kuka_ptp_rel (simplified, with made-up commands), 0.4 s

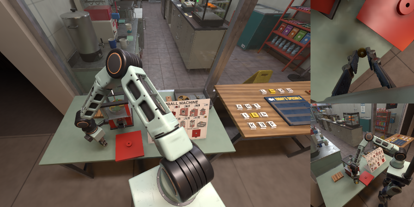R joints -6 62 40 103 -62 40 -44, 416 291 72, 0 0 -100, -80 -61 0, 25. Torso joints 430. Base. Camera -8 104 823, 60 -26 -75, -40 -92 0

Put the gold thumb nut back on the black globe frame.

PTP_REL {A1 8.80, A2 -6.76, A3 8.41, A4 3.38, A5 4.23, A6 6.60, A7 -15.64}
GRIP(0.0)
